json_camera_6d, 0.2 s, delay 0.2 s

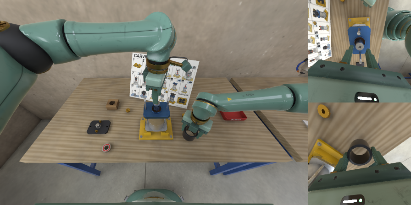R 181 147 511, 0 67 74, 83 41 -37, 65. L 11 -23 406, 0 67 74, -27 71 -65, 38. Base. Head 0 48. Camera 547, 0 -67 -74
{"right": {"position": [0.181, 0.147, 0.511], "rotation": [0.552, -0.617, 0.560, 0.834, 0.407, -0.373], "gripper": 0.065}, "left": {"position": [0.011, -0.023, 0.406], "rotation": [0.964, 0.198, -0.177, -0.265, 0.715, -0.647], "gripper": 0.038}, "base": [0.000, 0.000, 0.000], "head": [0.001, 0.839]}

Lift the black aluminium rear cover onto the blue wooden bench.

{"right": {"position": [0.182, 0.168, 0.535], "rotation": [0.500, -0.646, 0.577, 0.866, 0.371, -0.335], "gripper": 0.055}, "left": {"position": [0.012, -0.020, 0.409], "rotation": [0.964, 0.195, -0.179, -0.265, 0.717, -0.644], "gripper": 0.038}, "base": [0.000, 0.000, 0.000], "head": [0.001, 0.839]}
